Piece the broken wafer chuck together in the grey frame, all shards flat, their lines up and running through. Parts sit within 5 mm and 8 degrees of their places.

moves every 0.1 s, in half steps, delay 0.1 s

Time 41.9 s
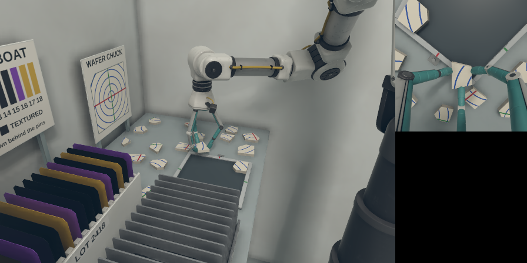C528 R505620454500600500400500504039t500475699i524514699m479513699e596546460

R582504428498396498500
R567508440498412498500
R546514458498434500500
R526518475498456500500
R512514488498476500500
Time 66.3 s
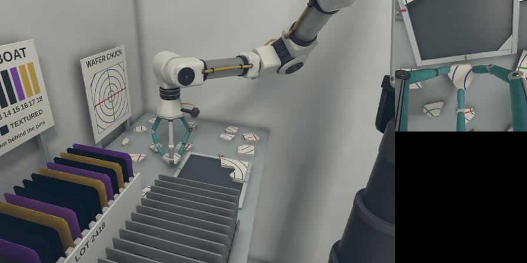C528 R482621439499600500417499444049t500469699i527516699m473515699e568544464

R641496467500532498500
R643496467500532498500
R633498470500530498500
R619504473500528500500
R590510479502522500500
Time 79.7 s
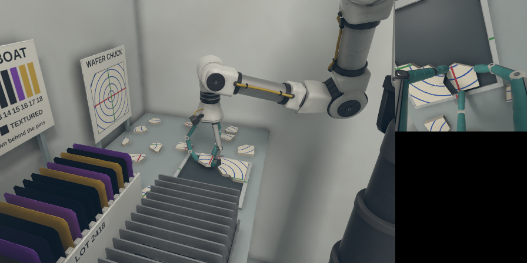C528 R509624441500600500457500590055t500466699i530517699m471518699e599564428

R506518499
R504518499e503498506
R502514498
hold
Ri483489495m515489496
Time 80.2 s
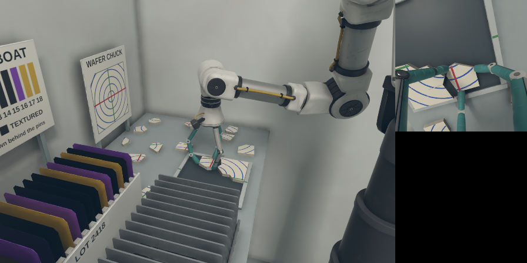C528 R509628441500600500458500591055t500466699i530517699m471518699e600564428

hold
hold
Rt500507498i492494498m508495498
Rt500501500i501500500m500501500
Rt500499500
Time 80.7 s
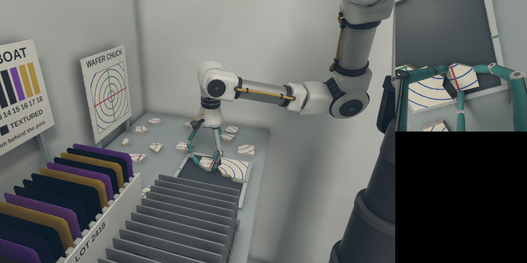C528 R509628441500600500458500591056t500466699i530517699m470517699e600564428

Rt500499500i501501500m499501500
Rt500498500i501501500m499501500
Rt500498500i502501500m498501500
Rt500497500i503501500m498501500
Ri502501500m498501500
Rt500498500
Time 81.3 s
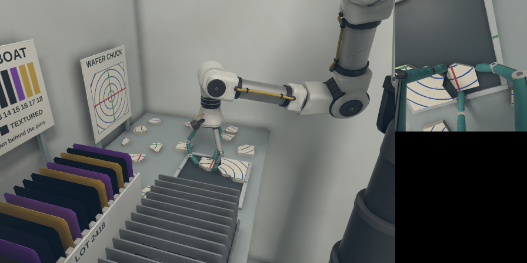C528 R509628441500600500458500591065t500461699i534520699m467520699e600564428

hold
R502498498504508497500
R502496498505522493500
R500496498509534491500
R497494496510542488500
R497494496510546488500
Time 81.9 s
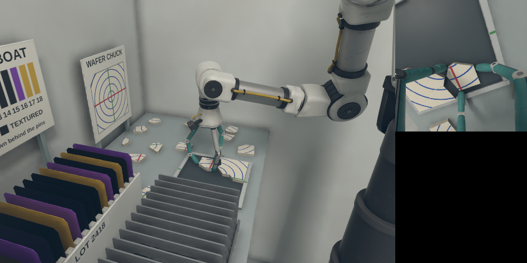C528 R510628442504600503469499595066t500461699i534520699m467520699e597565426

R498494498510548488500
R498494498510548488500m499500500
R498494498512548488500
R500494498511540490500
R504496501
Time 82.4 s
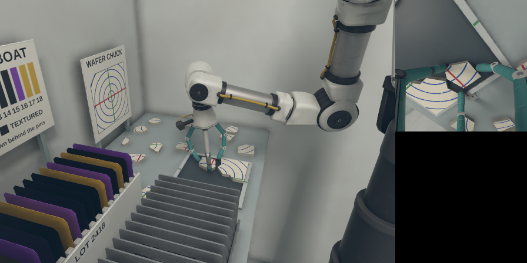C528 R510627442513599507501493600066t500460699i534520699m466520699e589569418

R513498506
R520498511
R526498512e518494513
R526496512
R524498512
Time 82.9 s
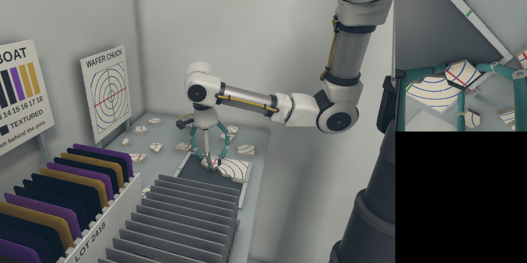C528 R512627443516598508508491599066t500460699i534520699m466520699e588569416

R518498509
R513498506
hold
hold
hold
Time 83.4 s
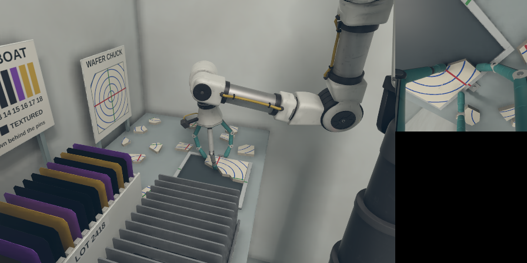C528 R515627445516598508508491599067t500460699i535520699m466520699e591569417

Rm500500501
R502498498
hold
R500490498500502500500i499500501
R497478496500504500500
R502466514501516504500t500501501i498500501
R511462545501534508500i499500500
R525466579502552512500
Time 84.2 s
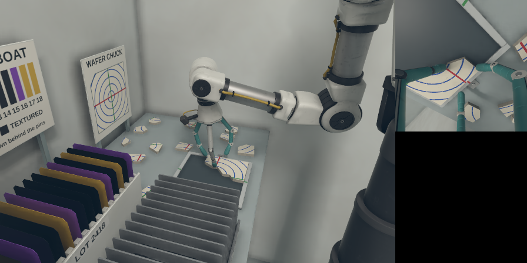C528 R515624446515599507513491599066t500460700i534520700m466520700e591569416

R535478606502564514500t500500499e500500500
R542488619502570514500e499500504
R544494624502572514500e493500509
R546496624502570514500e486500512
R546498622500570514500e479500518
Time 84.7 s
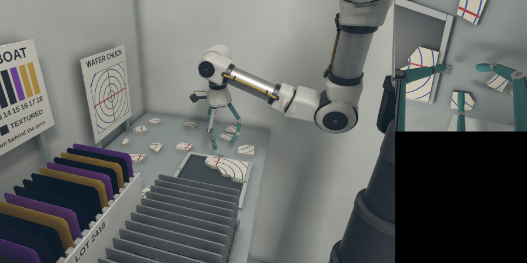C528 R521621467508600502555494584066t500460699i534520700m466520700e590569416

R545500612500564512500e475498520
R538504597500558510500e475498522
R528508572499544506500
R519514543501532504500
R509512521
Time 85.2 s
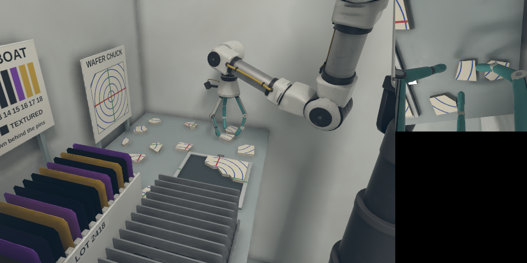C528 R528622487501600499583499556066t500460699i534520700m466520700e586569419

R505508507502510502500
hold
hold
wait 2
R502504498t500504501i496497500m504497500
R502512498
